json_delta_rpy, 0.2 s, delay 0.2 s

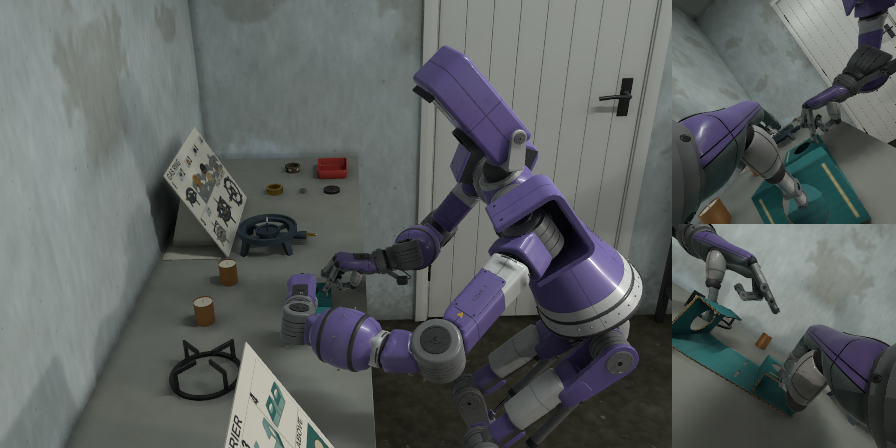R 500 -58 45, 65 4 -76, 76 4 65, 0, tips 21 44 80, 17 51 125, 6 44 75, -10 40 66. L 542 58 91, 1 -66 -75, 0 75 -66, 73, tips 15 14 122, 16 -106 124, 6 -44 74, -10 -40 66. Base. Camera 470 1374 946, 0 -89 -45, -100 1 -3

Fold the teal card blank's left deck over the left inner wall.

{"left": {"position": {"x": 0.0, "y": -18.7, "z": -4.1}, "rotation": {"roll": 4.2, "pitch": 0.4, "yaw": -0.1}, "grip": 0.62}}
